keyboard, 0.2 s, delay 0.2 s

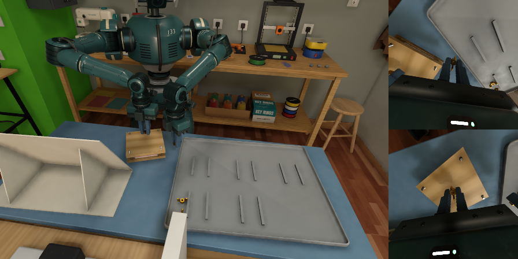R -184 543 727, 1 100 -1, 99 -1 -16, 14. L -53 540 654, 1 100 0, 56 0 -83, 14. Base. Camera 620, 2 59 81, 100 -3 0

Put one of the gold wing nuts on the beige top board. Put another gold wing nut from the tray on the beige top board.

R> x5 L> x4 B -5 -25 0.2
